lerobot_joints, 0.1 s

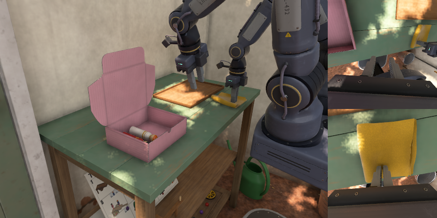R joints -52 50 -39 116 15 31 3, 382 -84 22, 0 -5 -100, 10 -99 5, 4. L joints 2 6 -7 117 3 57 -8, 359 220 177, 2 -37 -93, 5 -93 37, 33. Torso joints 530. Base. Camera -128 836 427, 66 -63 -41, -69 -73 0
{"right_j1.pos": -51.8, "right_j2.pos": 50.3, "right_j3.pos": -38.8, "right_j4.pos": 116.1, "right_j5.pos": 14.8, "right_j6.pos": 30.8, "right_j7.pos": 2.8, "right_grip.pos": 4, "left_j1.pos": 2.4, "left_j2.pos": 5.7, "left_j3.pos": -6.6, "left_j4.pos": 116.6, "left_j5.pos": 3.0, "left_j6.pos": 57.0, "left_j7.pos": -8.1, "left_grip.pos": 30, "t1.pos": 529.7, "forward.pos": 0.0, "left.pos": 0.0, "turn_left.pos": 0.0}

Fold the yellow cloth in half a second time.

{"right_j1.pos": -51.1, "right_j2.pos": 50.8, "right_j3.pos": -38.3, "right_j4.pos": 116.2, "right_j5.pos": 15.0, "right_j6.pos": 29.9, "right_j7.pos": 2.6, "right_grip.pos": 6, "left_j1.pos": 2.4, "left_j2.pos": 5.7, "left_j3.pos": -6.6, "left_j4.pos": 116.6, "left_j5.pos": 3.0, "left_j6.pos": 56.9, "left_j7.pos": -8.1, "left_grip.pos": 30, "t1.pos": 529.7, "forward.pos": 0.0, "left.pos": 0.0, "turn_left.pos": 0.0}
